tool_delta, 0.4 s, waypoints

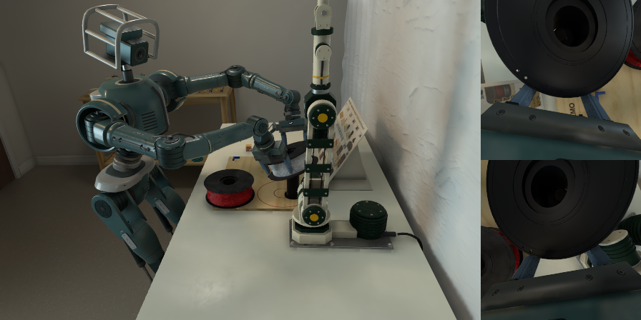R 101 620 1179, 35 92 20, 86 -24 -44, 80. L 185 617 1345, 5 92 -40, -85 24 46, 79. Base. Camera 786, -3 44 90, 100 6 0

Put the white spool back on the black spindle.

R505500493501500500499 L505500493499500500500 B500500500
